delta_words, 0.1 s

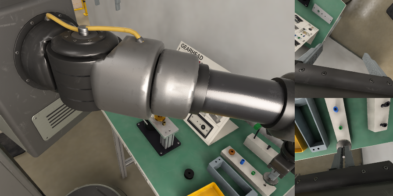R 415 634 311, 0 100 0, 84 0 54, 7. L -178 298 928, 0 100 0, -83 0 55, 110. Base. Camera 1554, 0 68 73, 100 0 0

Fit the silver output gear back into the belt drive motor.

R up 40 tipaway 0 close 7 L right 0 B500500500
